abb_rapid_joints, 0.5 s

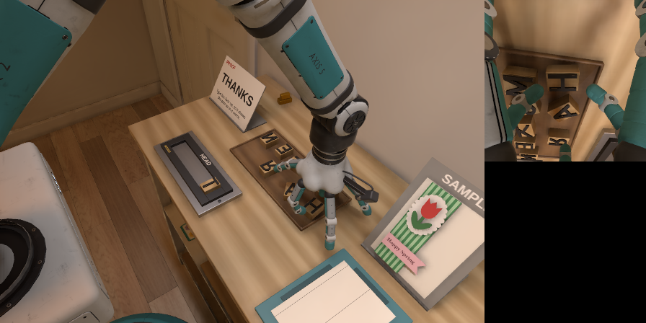R joints 8 41 104 0 35 -139, 584 -73 46, 0 1 -100, -66 75 0, 154, tips 0 -103 141, 96 -31 141, 20 28 147, -69 95 129, -33 -11 147. Torso joints 720. Base. Camera 214 -337 630, 39 57 -72, 81 -59 -2
MoveAbsJ [7.8,41.0,103.8,0.4,35.0,-139.2], vmax, fine, tool0;
g_MoveTo 153.7;
Set_thumb [0.0,-102.5,141.0];
Set_index [95.5,-31.0,141.2];
Set_middle [20.5,27.8,146.8];
Set_ring [-69.0,95.2,129.3];
Set_little [-33.1,-11.2,146.6];
Set_torso [719.9];
Set_base [0.0,0.0,0.0];

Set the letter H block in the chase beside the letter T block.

MoveAbsJ [7.9,41.2,103.6,0.4,35.1,-139.4], vmax, fine, tool0;
g_MoveTo 153.6;
Set_thumb [0.0,-102.4,141.0];
Set_index [95.4,-30.8,140.9];
Set_middle [20.5,27.9,146.7];
Set_ring [-69.1,95.4,129.1];
Set_little [-33.2,-11.3,146.6];
Set_base [-0.2,-0.3,0.0];
